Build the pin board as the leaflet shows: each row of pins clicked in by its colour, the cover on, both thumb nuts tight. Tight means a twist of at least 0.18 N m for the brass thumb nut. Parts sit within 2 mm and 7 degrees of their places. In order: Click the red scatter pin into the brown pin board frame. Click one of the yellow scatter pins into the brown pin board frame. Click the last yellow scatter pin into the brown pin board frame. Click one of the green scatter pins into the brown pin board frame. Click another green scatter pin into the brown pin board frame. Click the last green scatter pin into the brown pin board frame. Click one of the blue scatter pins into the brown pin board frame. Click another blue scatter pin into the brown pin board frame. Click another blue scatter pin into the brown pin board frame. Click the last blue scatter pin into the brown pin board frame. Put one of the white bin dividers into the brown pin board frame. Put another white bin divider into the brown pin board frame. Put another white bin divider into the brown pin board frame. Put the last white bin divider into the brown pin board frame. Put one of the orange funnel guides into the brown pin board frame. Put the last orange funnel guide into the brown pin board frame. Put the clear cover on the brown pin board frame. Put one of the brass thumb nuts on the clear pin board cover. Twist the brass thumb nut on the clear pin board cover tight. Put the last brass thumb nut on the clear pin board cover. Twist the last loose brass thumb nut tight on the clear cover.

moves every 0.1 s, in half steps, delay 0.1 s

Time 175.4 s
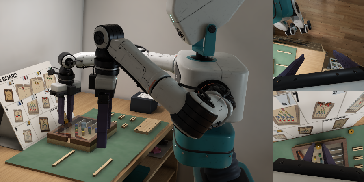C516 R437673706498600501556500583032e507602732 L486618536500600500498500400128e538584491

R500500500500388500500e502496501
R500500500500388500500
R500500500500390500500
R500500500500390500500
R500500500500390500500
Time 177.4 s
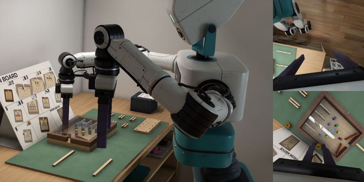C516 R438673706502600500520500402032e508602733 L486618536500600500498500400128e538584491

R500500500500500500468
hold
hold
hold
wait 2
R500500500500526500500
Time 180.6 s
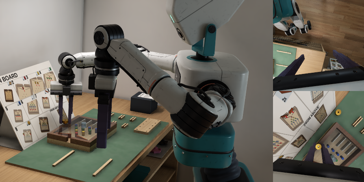C516 R437673706499600502600501509025e507602733 L485619536500600500498500400128e538584491

R500500500500610500500
R500500500500612500500
R500500500500586500500
R500500500500542500500
hold
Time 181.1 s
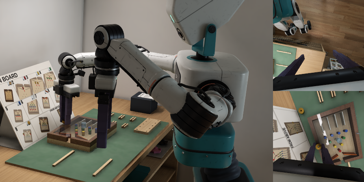C516 R437673706501600502564500423024e507602732 L486618536500600500498500400128e538584491

hold
R500500500500498500514
R500500500500498500508
hold
hold
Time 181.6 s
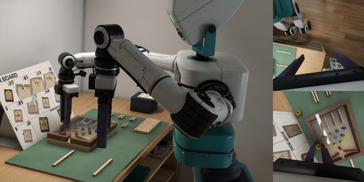C516 R437673706501600502560500420024e507602732 L486618536500600500498500400128e538584491

hold
hold
R500500500500494500500
R500500500500456500500
R500500500500414500500
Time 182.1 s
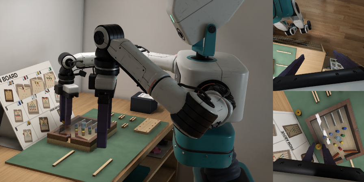C516 R437673706501600502562500421032e507602732 L486618536500600500498500400128e538584491

R500500500500396500500
R500500500500394500500e500496500
R500500500500394500500
R500500500500394500500
R500502500500392500500
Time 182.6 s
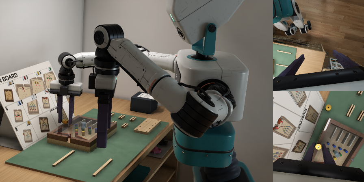C516 R437673706500600502600500501032e507602732 L486618536500600500498500400128e538583491

R500500500500392500500
R500500500500394500500
R500500500500394500500
R500500500500392500500
R500500500500392500500
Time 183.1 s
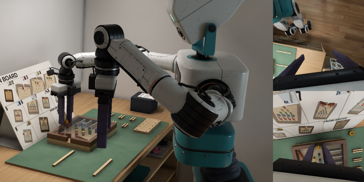C516 R437673706498600501552500585032e507602732 L486618536500600500498500400128e538583491

R500500500500394500500
R501500498500394500500
R501500498500392500500e503492502
R500500500500392500500
R499500502499394502500
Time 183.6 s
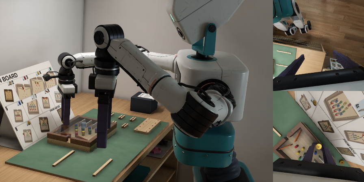C516 R437673705498600499455500589032e507602732 L486618536500600500498500400128e538583491

R500500500500402500500
R500500500500438500500
R498500499500478500500
hold
R500500500500500500467
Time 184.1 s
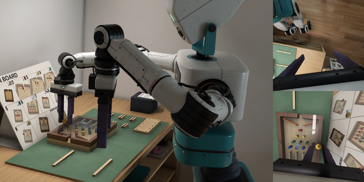C516 R437673705499600498409500541032e507602732 L486618536500600500498500400128e538583491

hold
hold
hold
R500500500500508500500
R500500500500546500500
